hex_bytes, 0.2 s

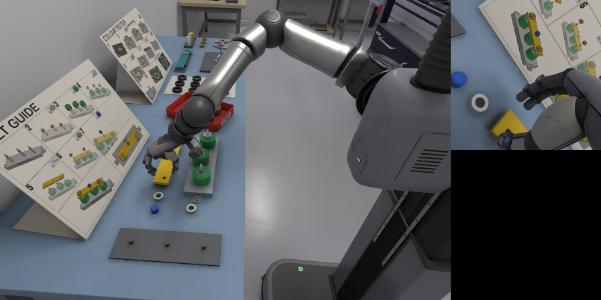R -148 517 527, 1 100 0, -100 1 -1, 40, tips 12 13 105, 20 66 106, 5 66 106, -8 34 55. Base. Camera 1396, 2 64 77, 100 -3 0

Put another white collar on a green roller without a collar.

8B18768F87EC7F67BF81F800800800800800800800800800800800800800800800
